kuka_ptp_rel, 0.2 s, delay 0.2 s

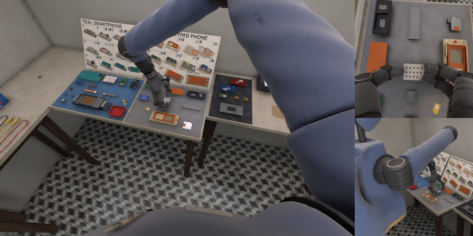R joints 100 -4 -131 80 -75 20 7, 757 12 832, -12 -37 -92, -95 32 -1, 41, tips 0 -33 159, 15 31 160, -15 31 161. Torso joints 728. Base. Head -4 54. Camera 131 -6 1533, 58 -4 -81, -6 -100 0

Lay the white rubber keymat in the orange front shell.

PTP_REL {A1 -0.18, A2 2.56, A3 3.20, A4 3.66, A5 0.04, A6 -2.89, A7 12.47}
GRIP(26.3)
